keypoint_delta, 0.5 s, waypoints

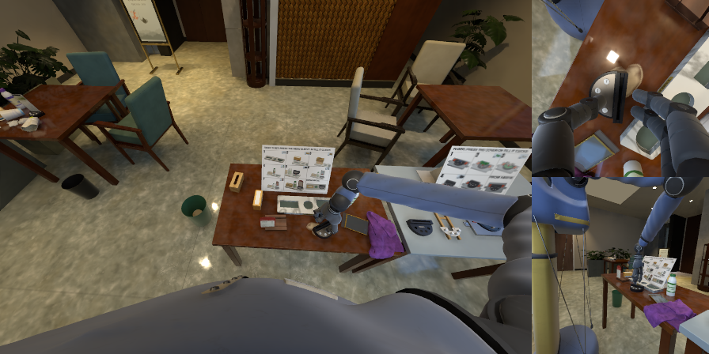R 302 907 366, -2 100 3, -46 -3 89, 42, tips 0 -35 177, 15 29 178, -15 29 178. Base. Camera 1741, 0 80 60, 100 0 0

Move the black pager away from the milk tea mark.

R507517502497499505503499498t500503500i500499500m500499500 B500500499
